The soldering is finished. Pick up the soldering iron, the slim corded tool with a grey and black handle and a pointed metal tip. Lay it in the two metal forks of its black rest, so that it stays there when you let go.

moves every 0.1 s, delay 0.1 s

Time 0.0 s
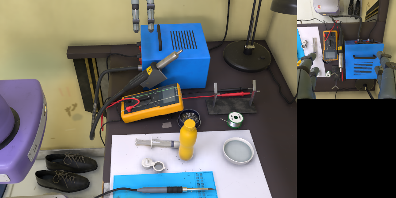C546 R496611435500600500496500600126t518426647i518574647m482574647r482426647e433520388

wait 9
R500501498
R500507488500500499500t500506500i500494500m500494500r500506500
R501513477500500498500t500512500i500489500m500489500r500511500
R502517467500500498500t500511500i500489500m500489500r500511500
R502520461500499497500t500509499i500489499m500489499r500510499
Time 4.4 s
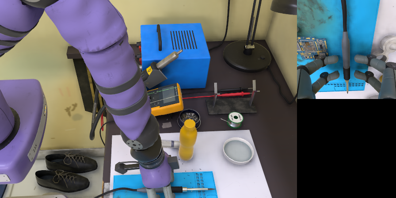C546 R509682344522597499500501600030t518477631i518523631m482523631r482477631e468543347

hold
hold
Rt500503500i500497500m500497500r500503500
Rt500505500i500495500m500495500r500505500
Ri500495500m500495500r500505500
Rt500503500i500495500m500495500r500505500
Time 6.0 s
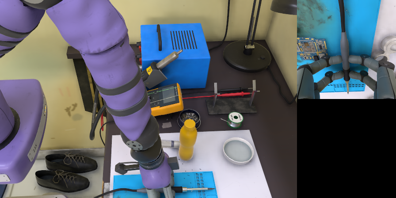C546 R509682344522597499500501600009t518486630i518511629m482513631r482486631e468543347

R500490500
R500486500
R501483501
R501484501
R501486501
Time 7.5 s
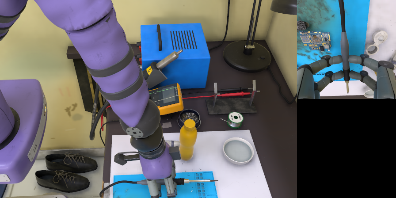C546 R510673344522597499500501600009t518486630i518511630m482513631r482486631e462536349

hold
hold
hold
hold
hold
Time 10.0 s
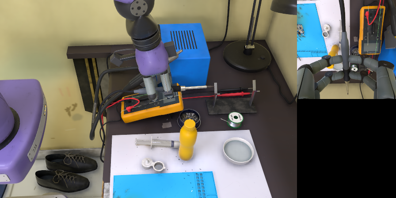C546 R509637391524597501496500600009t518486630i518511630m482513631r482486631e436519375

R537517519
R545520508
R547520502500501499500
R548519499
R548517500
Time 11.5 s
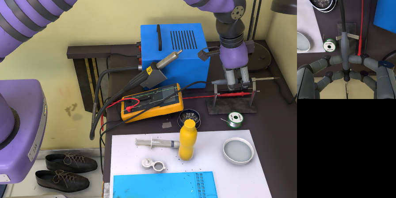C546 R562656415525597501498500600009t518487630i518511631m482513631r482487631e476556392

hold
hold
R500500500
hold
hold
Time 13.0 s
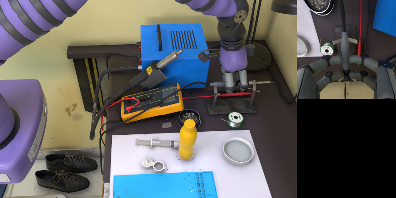C546 R561663415518598501498500600009t518487630i518511631m482513631r482487631e480562392

R499514501500500501500
R500510500
R500505500
Rt500506497i500488494r500518487
hold
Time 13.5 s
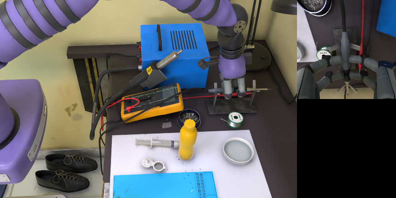C546 R561667416518598501498500600009t518487630i518511631m482513631r482486631e481565392

hold
Rt500503498i500494497m500492496r500510494
R499500501t500500499i500499500m500499500r500501500
Rt500499500i500501500m500501500r500499500
R499499501t500499500i500502500m500502500r500498500
Rt500498500i500502500m500503500r500497500
R499499501t500497500i500503500m500504500r500497500
R499498500t500491501i500510499m500509500r500492500
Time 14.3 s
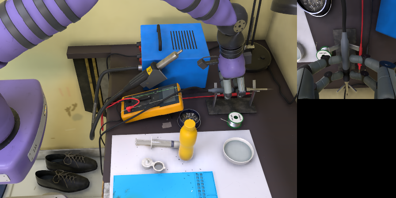C546 R561667416518598501498500600014t518484630i518514631m482515631r482484631e481564392

R499496500t500485500i500514499m500513500r500488500
R498487500500500499500t500487501i500513500m500512500r500489500
R496477500500500498500t500494501i500508500
R492466499500500496500t500500501
R488460498500500494500t500502499
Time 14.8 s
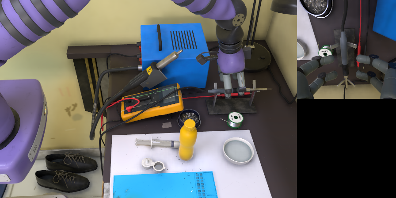C546 R559659416520598501498500600044t518469632i518529631m482529631r482472631e476556392

R485457496500500492500
R484458494500499491500
R485465493501499491500
R488475494501499493500
R494487496500499496500
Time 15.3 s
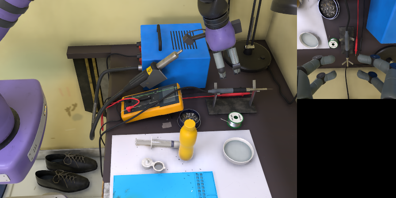C546 R551638413535594502496499600042t518471631i518529631m482529631r482471631e460537389

hold
hold
hold
R500499500
hold
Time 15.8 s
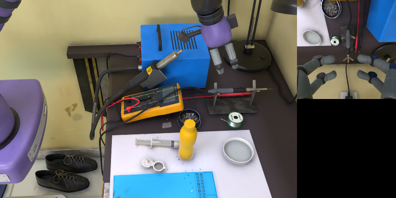C546 R551636413537593502496499600042t518471631i518529631m482529631r482471631e459536388

hold
hold
hold
hold
hold
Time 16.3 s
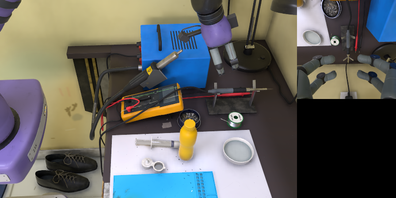C546 R551636413537593502496499600042t518471631i518529631m482529631r482471631e459536388

done
